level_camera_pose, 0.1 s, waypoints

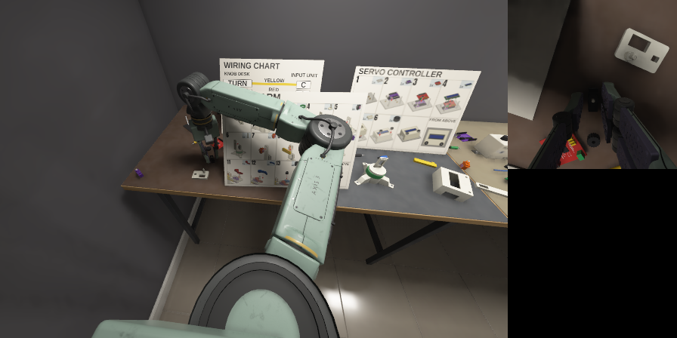R -160 446 470, 0 100 0, -93 0 -36, 22. Base. Camera 482, 0 75 67, 100 0 0
R460611367500600500407500464022 B500500500

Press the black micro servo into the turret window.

R460611367500600500406500465022
